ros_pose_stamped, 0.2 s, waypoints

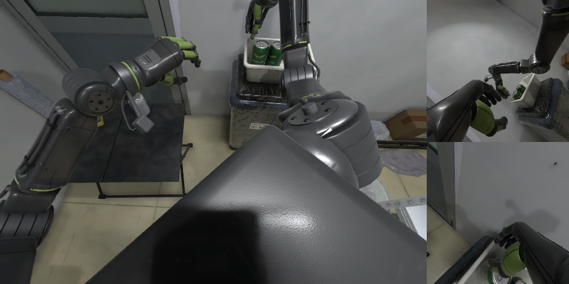R 465 -605 730, -2 16 -99, 84 -54 -11, 36, tips 15 21 124, 21 72 126, 4 72 125, -13 73 122, -28 75 109. L 373 -239 803, 18 -68 -71, 14 73 -67, 35, tips 15 -22 124, 21 -72 125, 4 -72 125, -12 -73 122, -28 -75 109. Camera 69 -46 1083, 35 -32 -88, -67 -74 0
right_pose: {position: {x: 0.4654, y: -0.6050, z: 0.7298}, orientation: {x: -0.876, y: -0.476, z: -0.031, w: 0.077}}
right_gripper: {position: 0.0360}
right_thumb: {thumb_x: 0.0153, thumb_y: 0.0212, thumb_z: 0.1245}
right_index: {index_x: 0.0206, index_y: 0.0722, index_z: 0.1258}
right_middle: {middle_x: 0.0041, middle_y: 0.0723, middle_z: 0.1251}
right_ring: {ring_x: -0.0127, ring_y: 0.0731, ring_z: 0.1218}
right_little: {little_x: -0.0278, little_y: 0.0751, little_z: 0.1094}
left_pose: {position: {x: 0.3730, y: -0.2391, z: 0.8027}, orientation: {x: 0.030, y: 0.923, z: -0.367, w: 0.109}}
left_gripper: {position: 0.0353}
left_thumb: {thumb_x: 0.0153, thumb_y: -0.0220, thumb_z: 0.1239}
left_index: {index_x: 0.0210, index_y: -0.0721, index_z: 0.1250}
left_middle: {middle_x: 0.0041, middle_y: -0.0724, middle_z: 0.1251}
left_ring: {ring_x: -0.0125, ring_y: -0.0728, ring_z: 0.1217}
left_little: {little_x: -0.0276, little_y: -0.0752, little_z: 0.1091}

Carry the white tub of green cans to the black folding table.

right_pose: {position: {x: 0.4391, y: -0.6487, z: 0.7298}, orientation: {x: -0.891, y: -0.441, z: -0.055, w: 0.097}}
right_thumb: {thumb_x: 0.0154, thumb_y: 0.0209, thumb_z: 0.1245}
right_index: {index_x: 0.0205, index_y: 0.0724, index_z: 0.1259}
right_middle: {middle_x: 0.0041, middle_y: 0.0731, middle_z: 0.1247}
right_ring: {ring_x: -0.0127, ring_y: 0.0732, ring_z: 0.1211}
right_little: {little_x: -0.0277, little_y: 0.0749, little_z: 0.1094}
left_pose: {position: {x: 0.3601, y: -0.2680, z: 0.7827}, orientation: {x: 0.086, y: 0.923, z: -0.340, w: 0.159}}
left_gripper: {position: 0.0356}
left_thumb: {thumb_x: 0.0154, thumb_y: -0.0217, thumb_z: 0.1240}
left_index: {index_x: 0.0210, index_y: -0.0726, index_z: 0.1251}
left_middle: {middle_x: 0.0041, middle_y: -0.0728, middle_z: 0.1253}
left_ring: {ring_x: -0.0125, ring_y: -0.0727, ring_z: 0.1218}
left_little: {little_x: -0.0276, little_y: -0.0754, little_z: 0.1091}
